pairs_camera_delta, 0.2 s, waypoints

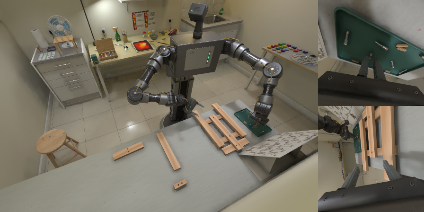R 309 33 1106, 83 35 44, -50 81 30, 68. L 786 131 1150, 38 41 83, -60 -57 56, 15. Base. Camera 975, -2 -69 -73

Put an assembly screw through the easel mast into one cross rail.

R: position x=+1 y=+0 z=+0 | L: position x=+2 y=+4 z=+2 rotation rx=+0.0 ry=-0.7 rz=-0.7 | base forward=+0 left=+0 turn_left=+0.0
